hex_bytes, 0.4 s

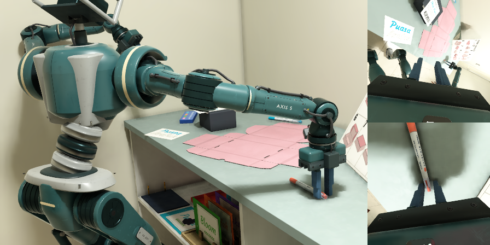R 311 523 1212, 0 100 0, 92 0 40, 24. L -168 255 1934, 59 71 -39, 58 -71 -40, 32. Base. Camera 1338, -2 25 97, 100 8 0

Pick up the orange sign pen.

7FF7FE81A8028057EFC93800800800800800800B66800800800
